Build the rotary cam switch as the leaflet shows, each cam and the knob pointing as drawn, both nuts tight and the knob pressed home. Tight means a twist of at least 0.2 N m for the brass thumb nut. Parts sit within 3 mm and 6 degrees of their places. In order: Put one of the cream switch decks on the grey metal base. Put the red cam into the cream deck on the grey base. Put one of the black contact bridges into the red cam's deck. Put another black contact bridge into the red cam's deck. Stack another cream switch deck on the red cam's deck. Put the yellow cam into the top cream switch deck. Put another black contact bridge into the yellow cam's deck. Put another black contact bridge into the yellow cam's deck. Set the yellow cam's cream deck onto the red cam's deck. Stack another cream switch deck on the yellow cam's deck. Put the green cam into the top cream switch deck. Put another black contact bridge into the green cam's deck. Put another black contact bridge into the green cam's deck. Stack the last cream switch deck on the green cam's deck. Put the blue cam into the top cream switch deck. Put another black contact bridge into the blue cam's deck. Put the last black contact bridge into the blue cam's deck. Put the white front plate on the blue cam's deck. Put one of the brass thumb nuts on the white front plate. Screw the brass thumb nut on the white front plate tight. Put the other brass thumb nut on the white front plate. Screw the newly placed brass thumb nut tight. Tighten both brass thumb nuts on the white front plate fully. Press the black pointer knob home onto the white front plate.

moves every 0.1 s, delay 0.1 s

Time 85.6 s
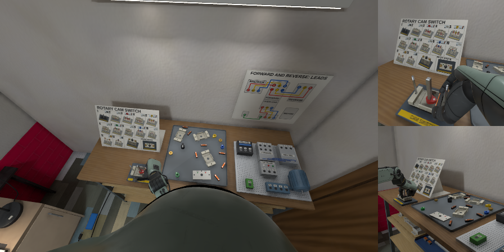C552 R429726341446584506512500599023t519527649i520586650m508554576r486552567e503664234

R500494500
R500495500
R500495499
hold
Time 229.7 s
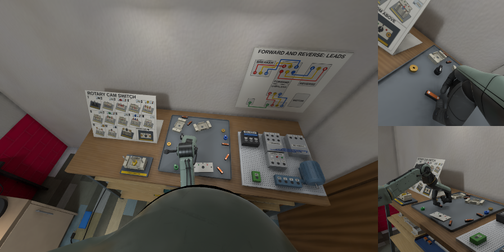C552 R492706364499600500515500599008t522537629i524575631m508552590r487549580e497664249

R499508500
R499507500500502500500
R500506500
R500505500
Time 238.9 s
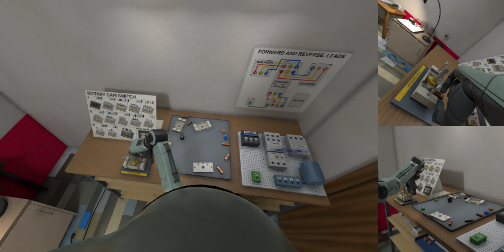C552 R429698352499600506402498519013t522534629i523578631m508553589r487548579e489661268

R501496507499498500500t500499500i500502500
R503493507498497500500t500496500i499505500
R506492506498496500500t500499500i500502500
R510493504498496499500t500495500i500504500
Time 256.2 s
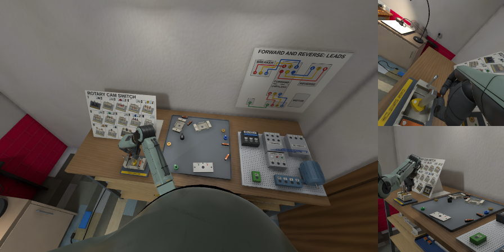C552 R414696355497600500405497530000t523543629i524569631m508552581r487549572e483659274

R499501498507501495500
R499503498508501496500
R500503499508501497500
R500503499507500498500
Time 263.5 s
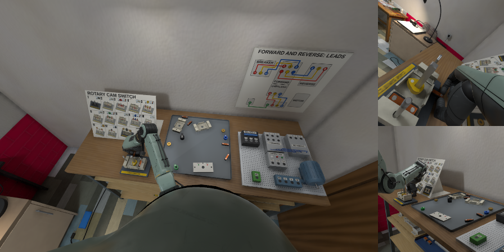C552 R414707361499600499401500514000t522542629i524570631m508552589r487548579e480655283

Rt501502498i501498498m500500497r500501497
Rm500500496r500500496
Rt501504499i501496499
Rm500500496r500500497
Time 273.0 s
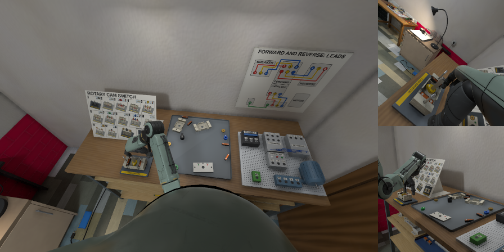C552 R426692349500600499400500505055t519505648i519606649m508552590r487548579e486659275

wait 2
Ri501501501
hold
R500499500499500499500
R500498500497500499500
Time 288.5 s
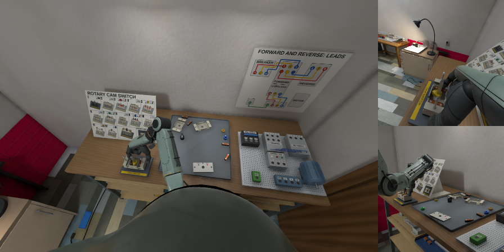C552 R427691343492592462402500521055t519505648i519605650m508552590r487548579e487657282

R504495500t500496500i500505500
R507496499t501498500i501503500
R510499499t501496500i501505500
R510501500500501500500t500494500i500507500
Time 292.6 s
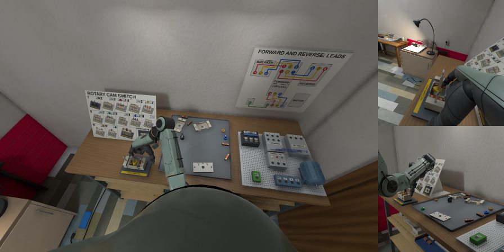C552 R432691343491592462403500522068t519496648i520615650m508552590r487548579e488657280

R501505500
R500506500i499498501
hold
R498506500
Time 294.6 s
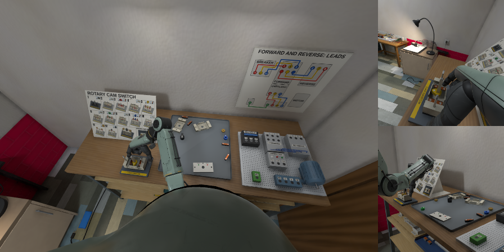C552 R428692344492592462402500522069t519496648i519616650m508552590r487548579e487657281

R504496499
R506497499
R507499499
R507501499
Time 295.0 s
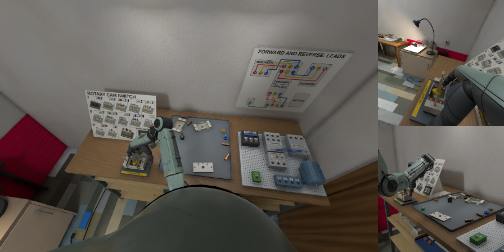C552 R429690344492592462402500522069t519496648i519616650m508552590r487548579e487657281

R505503499
R503505499
R502505499
R501505499
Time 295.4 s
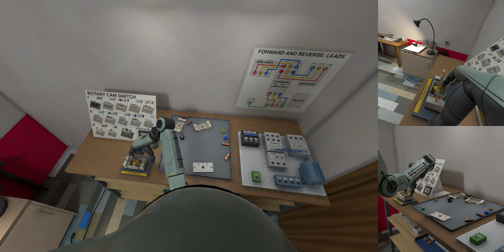C552 R432691343491592462402500522069t519496648i519617649m508552590r487548579e488657280

Ri500498501
R500505500
R500505500i500497501
Ri499497501
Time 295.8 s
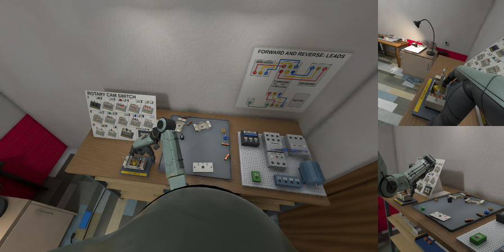C552 R432692343490592463403498522069t519496648i520617650m508552590r487548579e488657280

hold
Ri499496500
hold
R499504499
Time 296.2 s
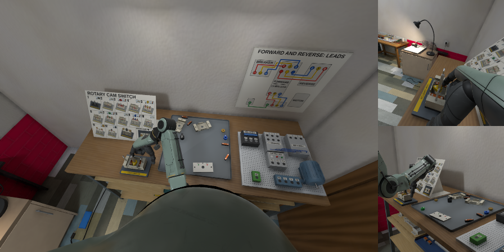C552 R432692344490592463403498522069t519496648i520617650m508552590r487548579e489658280

R498503499i498495501
R498502499
R497502500
R497502500
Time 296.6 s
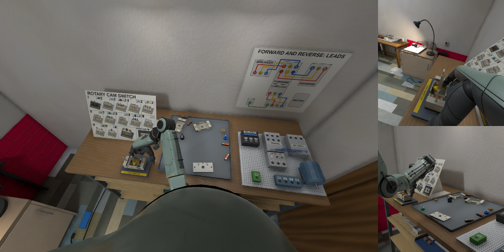C552 R431691343490592463403498522068t519496648i519614650m508552590r487548579e488657280

R497502500
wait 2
R499503499i500501500
Ri500502499
Ri500503499
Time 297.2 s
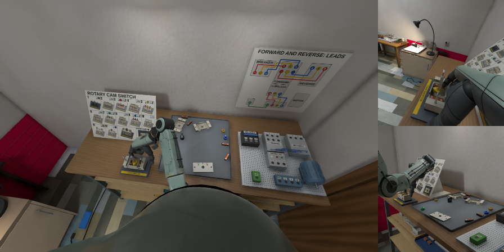C552 R430691343490592462403499522067t519496648i519612651m508552590r487548579e488657280

R498503500
R497503500i500504500
R496503500
R496503500
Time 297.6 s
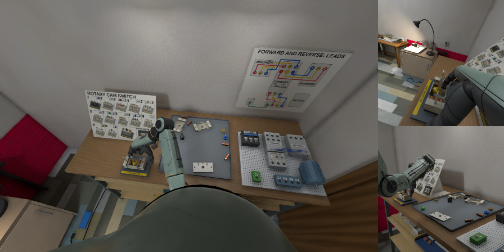C552 R429691344490592462403499522069t519496648i520616650m508552590r487548579e488657281

R497502500
R497502500
hold
Ri499502499
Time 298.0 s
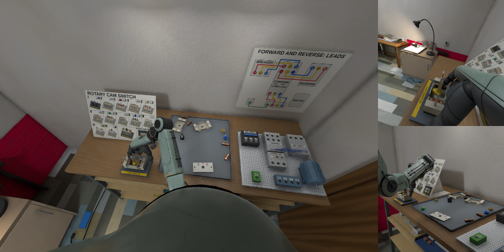C552 R428691344491592462402499522069t519496648i520616650m508552590r487548579e487657281

hold
hold
hold
Ri499499500
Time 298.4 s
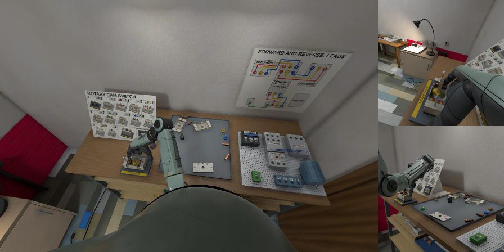C552 R428691343491592462402499522069t519496648i520617649m508552590r487548579e487657281

hold
R500502499
R501502498i499499500
R501502497
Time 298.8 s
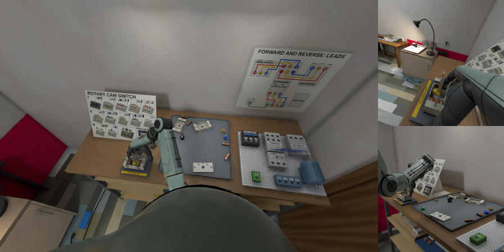C552 R429691343491592462402499522069t519496648i519617649m508552590r487548579e487657281

R500502497i499498500
R499502496
Ri500499501
R500502497i501499501
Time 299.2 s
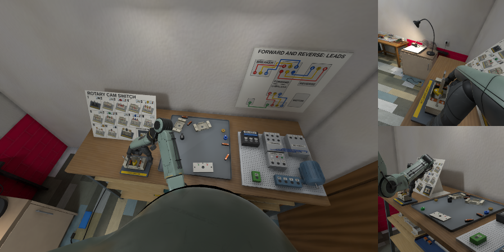C552 R429691342491592462403499522069t519496648i518616649m508552590r487548579e488657280

R500502497
hold
hold
Ri501498500
hold
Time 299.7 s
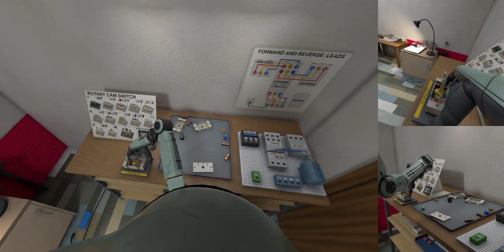C552 R429691342491592462403499523069t519496648i519616650m508552590r487548579e488658279

hold
R500502501
R500502504
R500502506i500499501
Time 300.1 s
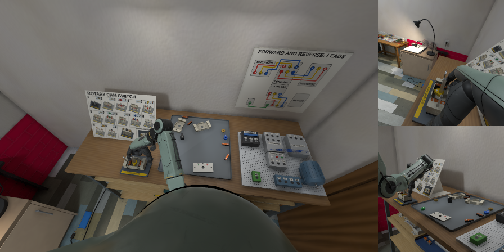C552 R428691342491592462403499522068t519496648i520615650m508552590r487548579e488657280

R499502506
R499502501
R499502496i498500500
R499502494
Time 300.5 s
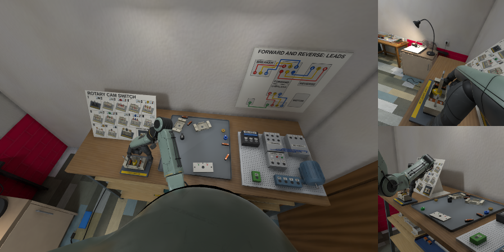C552 R428691343491592462402499522068t519496648i521614651m508552590r487548579e487657281

R498502494
R499502498
R500502503i500499500
R500502506
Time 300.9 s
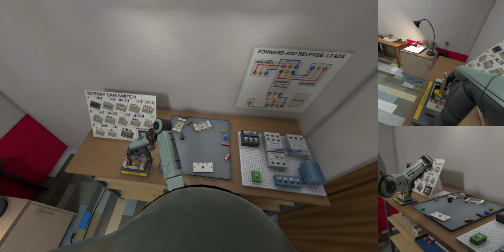C552 R428691342491592462403499522069t519496648i519616650m508552590r487548579e487658279

R500502506
R501502504
Ri498499499
hold
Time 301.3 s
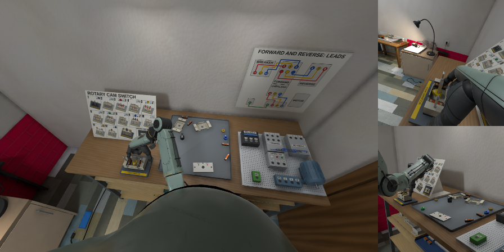C552 R428691344491592462402499522069t519496648i521616650m508552590r487548579e487657282

hold
Ri497500500
hold
hold
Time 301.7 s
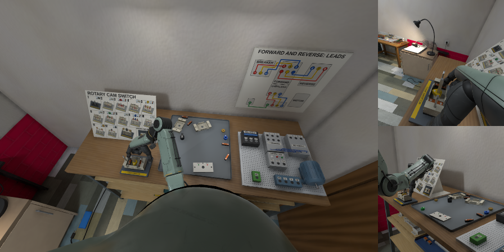C552 R428691344491592462402499522068t519496648i520615650m508552590r487548579e487657282

hold
Ri497499500
hold
R500502500
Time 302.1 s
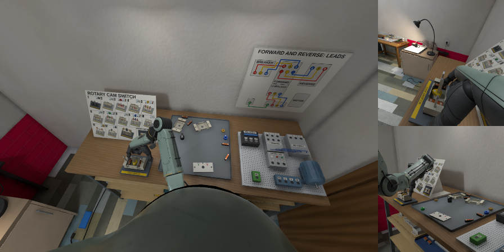C552 R428691344491592462402499521069t519496648i520616650m508552590r487548579e487657282

R499502498
R498502495
R498502494
R499502497
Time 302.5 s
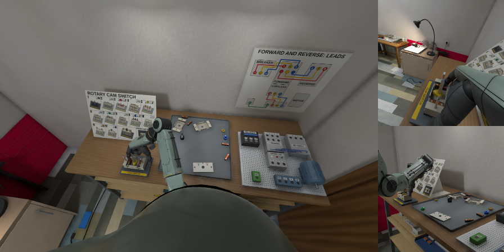C552 R427691343491592462402499522069t519496648i518616650m508552590r487548579e487657280

R500502501i501498501
R500502505
R500502506i501498501
Ri500498500
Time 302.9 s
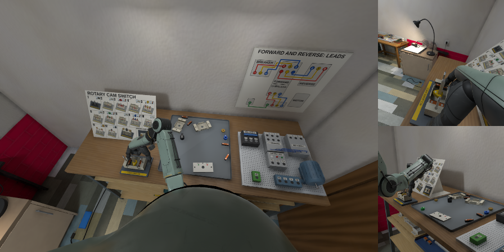C552 R427691343491592462402499522069t519496648i519616650m508552590r487548579e487657281

R500502500
R499502498i499499500
hold
hold
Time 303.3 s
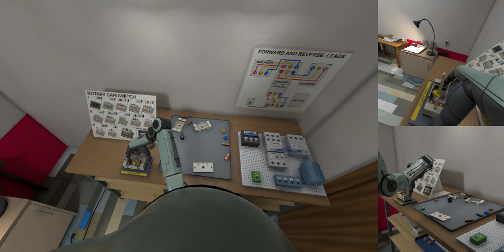C552 R427691343491592462402499522068t519496648i519615650m508552590r487548579e487657281

hold
R499502497
R499502494
R499502497i500500499
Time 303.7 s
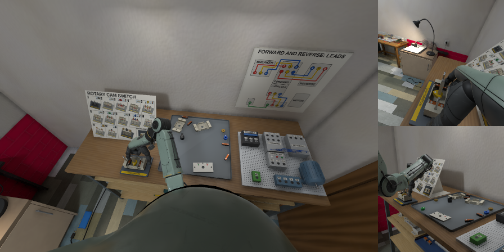C552 R427691342491592462403499522068t519496648i519615650m508552590r487548579e487657280

R499502502
R499502506
R500501506i500501500
R500501502
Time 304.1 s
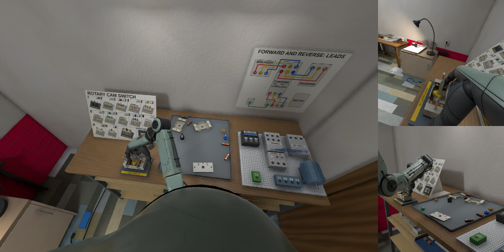C552 R426692343491592462402500522068t519496648i520614650m508552590r487548579e487657281

R499501498
Ri499502500
hold
Ri500503500
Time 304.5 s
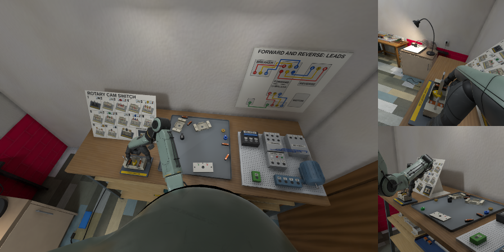C552 R426692343491592462402500522068t519496648i519614650m508552590r487548579e486657281

hold
R499501499
R499500499i500504499
R499499499i500504499
R499498500i500504499
R500497500i500504499
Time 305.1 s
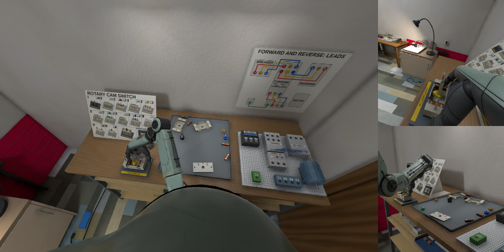C552 R426691343491592462403500522068t519496648i519615650m508552590r487548579e487657281

R501496500
R503495500i500499500
R506496501
R509498501i500498501
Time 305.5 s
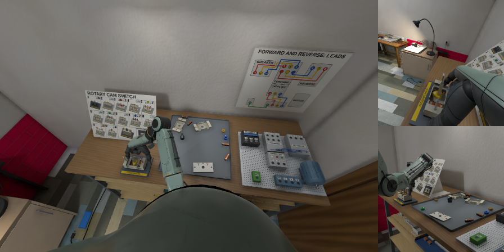C552 R428689343492592462402500522069t519496648i519617649m508552590r487548579e487657281

R511501502
R511502502
Ri500499500
R502500500
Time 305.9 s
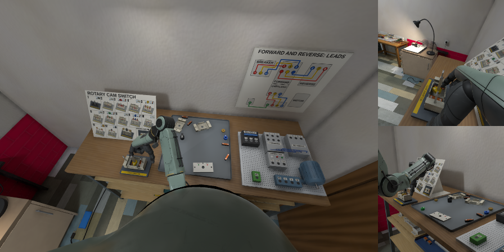C552 R432690344491592462403500522069t519496648i519616650m508552590r487548579e488657281

hold
R500500500
hold
R500496501
R501491503
R501487504
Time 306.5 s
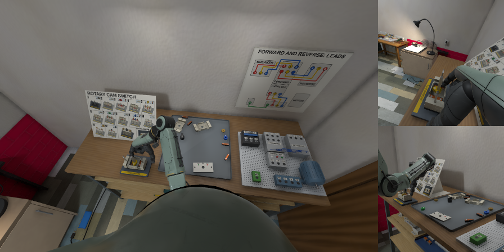C552 R432689344492592462402500522068t519496648i519615650m508552590r487548579e488657281

R501485504t500499501i500501500
R500484504500501500500
R499482504501503499500i500501500
R498478504501507498500t500497500i500504500
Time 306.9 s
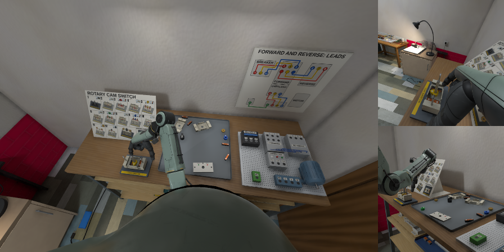C552 R432682346491592462403500524070t519495649i519616650m508552590r487548579e488656284

R496477503501510498500i500503500
R495483500502513497500t500496499i500503499
R494492497503515496500i500502500
R492497495503516496500t500498499
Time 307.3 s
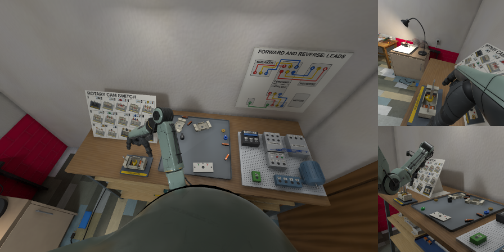C552 R430673347489594467408504540075t519492649i519620650m508552590r487548579e487657281

R492499495502516496500t501500500i500501500
R492500495503516496500t501498500i500501500
R492500496503516496500t500500501i500499501
R493500495503516497500t500498500i500502500
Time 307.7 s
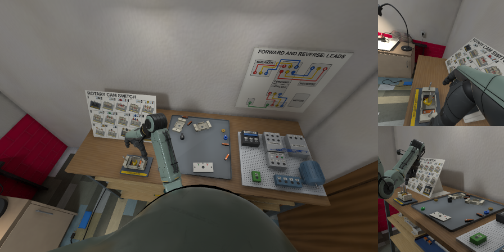C552 R427673346488595473420507559078t519490648i519622649m508552590r487548579e487659275

R493500495503516497500t500501500i501500500
R492499495503516496500t500498499i500503499
R492500495503516496500
R493500496503516496500t500498500
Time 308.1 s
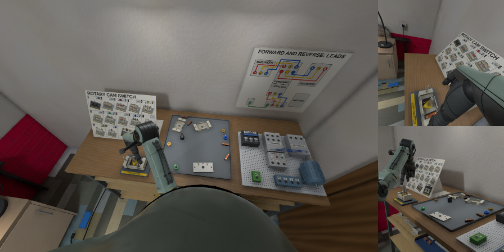C552 R424673344487597481440508580079t519489648i520621650m508552590r487548579e485661267

R494500497503516496500i500503499
R496500498503516496500
R497501498503516496500
R496502499503516496500
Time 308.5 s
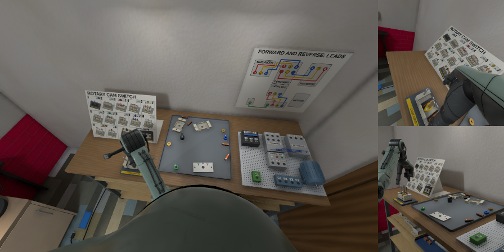C552 R422673343489599487460507591081t519488648i520624649m508552590r487548579e484662264

R496502499503516496500
R496501499503516496500
R497501499503515496500
R497502499502514496500
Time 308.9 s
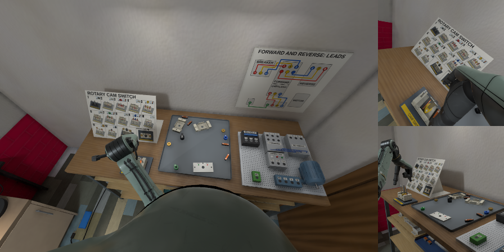C552 R421674343492600494484505599082t519487648i520624649m508552590r487548579e482661262

R497502499502514496500
R497502499502512497500
R498501499501509498500
R499500499501507498500
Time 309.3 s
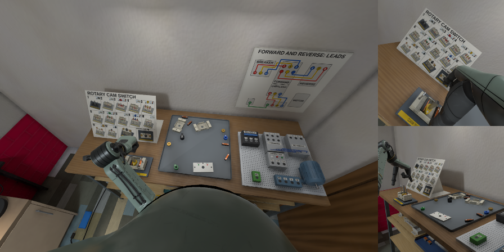C552 R420675342497600499505501600082t519487648i520624649m508552590r487548579e478661262

R499500500501504498500
R500500500500502499500
hold
R500500500
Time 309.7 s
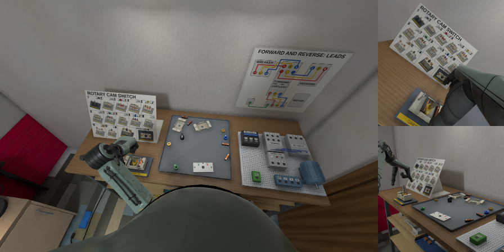C552 R420675342499600500513500599082t519487648i520624649m508552590r487548579e476660263

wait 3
Ri501501500m499500504r500500501
Ri503501500m499501521r500499514
Ri506501500m497524547r498509542
Ri506501501m497563554r497550563
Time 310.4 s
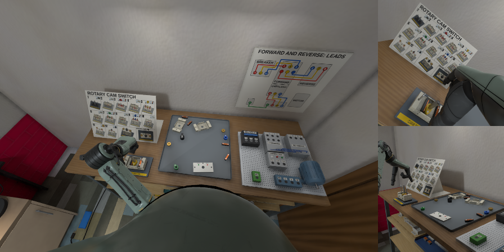C552 R419675342499600500513501599082t519487648i521625649m508551596r487547583e476660263

Rm498563536r496568550
Ri502500500m500543512r499561523
Rm501522500r501536502
Rr501517498
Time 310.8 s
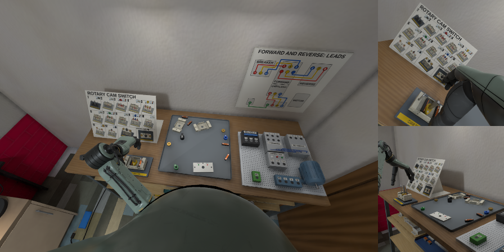C552 R420675342499600500513501599113t519487648i527624649m505614650r483609647e476660263

Rm500507500
hold
hold
hold
R500503500t500504501i500499500m500497500r500497500
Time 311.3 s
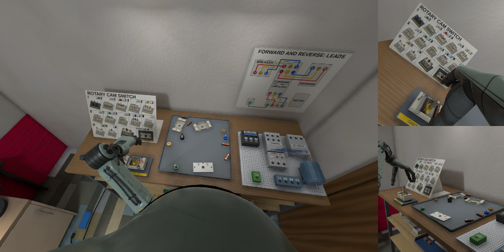C552 R420675342499600500513501599115t519487647i527621650m505626650r484626645e476660263

R500507500t500506501i500498500m500495500r500494500
R501511499t500508501i500498499m500495500
R501513500t500506500i501500498m500494500r500494500
R500516500t500505500i501497498m500492500r500494500
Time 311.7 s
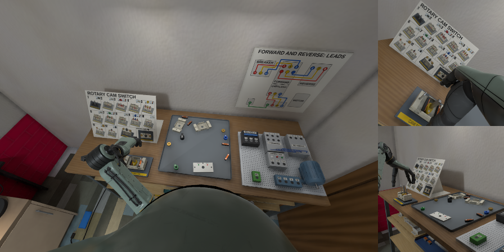C552 R420678342499600499513501599105t520494649i527616651m505621650r484621645e477661261

R500519500t500505500i500494499m500494500r500493500
R500520500t500506500m500493500r500492500
R501519500t500507500i500494500m500494500r500494500
R501517500i500494500m500492500r500494500
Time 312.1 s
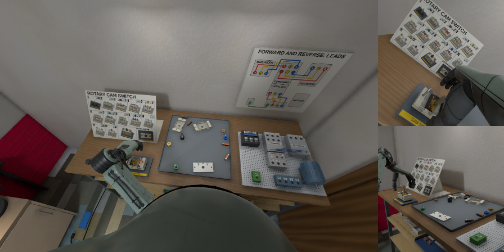C552 R420687342499600499513501599091t520501649i527611650m505612650r484612645e480662259

R500515500t500505500i500494500r500494500
R500512500t500505500i500494500m500495500r500494500
R500509500t500505500i500494500m500495500r500494500
R500506500t500505500i500495500m500495500r500495500
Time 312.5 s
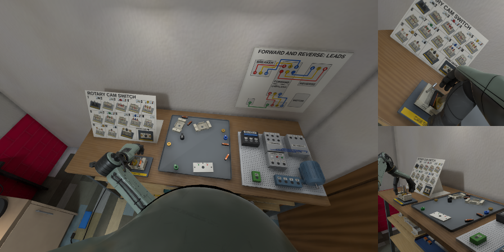C552 R420693342499600499513501599078t520507649i527603650m505605650r484604645e482662258

R500503500t500505500m500495500r500496500
R500501500t500501500m500499500
Rt500506500i500496500m500499500
Rt500502500i500498500m500497500r500498500
